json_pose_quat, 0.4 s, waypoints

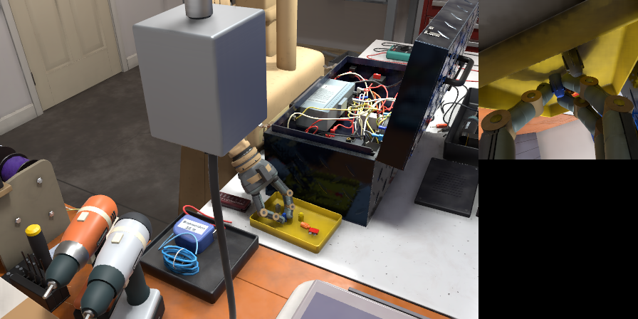R 324 331 22, 2 63 -78, -92 33 24, 4, tips 0 -11 122, 10 10 123, -10 5 123. Camera 991 669 647, -70 -46 -54, -52 85 -5
{"arm": {"position": [0.324, 0.331, 0.022], "rotation": [0.192, -0.512, 0.792, 0.273], "gripper": 0.004, "thumb": [0.000, -0.011, 0.122], "index": [0.010, 0.010, 0.123], "middle": [-0.010, 0.005, 0.123]}}

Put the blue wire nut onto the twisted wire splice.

{"arm": {"position": [0.326, 0.326, 0.055], "rotation": [0.192, -0.512, 0.791, 0.274], "gripper": 0.000, "thumb": [0.000, -0.006, 0.120], "index": [0.010, 0.004, 0.122], "middle": [-0.010, 0.005, 0.122]}}
